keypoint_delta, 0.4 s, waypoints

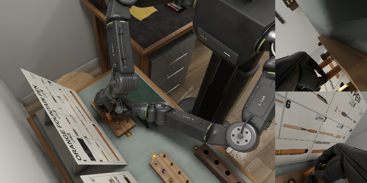R -116 808 488, 12 99 2, -98 11 19, 7, tips 11 29 104, 21 48 105, 4 49 105, -8 34 49, -18 34 44. L -98 849 495, -90 14 -40, 41 1 -91, 0, tips 13 -35 103, 14 -46 105, 6 -37 55, -9 -35 49, -18 -35 44. Base. Camera 917, 0 81 58, 100 0 0

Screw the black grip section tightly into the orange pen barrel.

R500501499505498530497501475t501493500i500508500m500506500r500500501l500500500 L496500497500500500500500500t501497499i501506498m500500500r500500500l500500500 B500500500
